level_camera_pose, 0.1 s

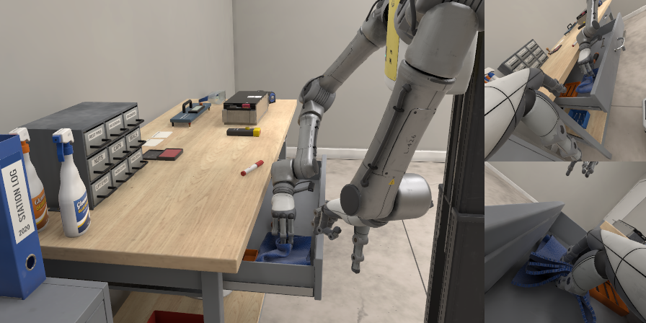R 112 654 1194, -5 95 -30, -14 -31 -94, 9, tips 16 37 135, 26 62 136, 7 63 136, -11 44 70. L 187 470 842, -13 97 22, 49 26 -83, 104, tips 9 10 133, 25 -111 135, 7 -112 135, -11 -44 71. Camera 688, -1 32 95, 100 3 0
R528663548495595470486469406009t500500500i500500500m500500500r500500500 L547617460487597522549526417104t500500500i500500500m500500500r500500500

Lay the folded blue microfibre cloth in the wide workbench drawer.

R528664549495595470486469406000t500503499i500498499m500498499r500500499 Li500499500
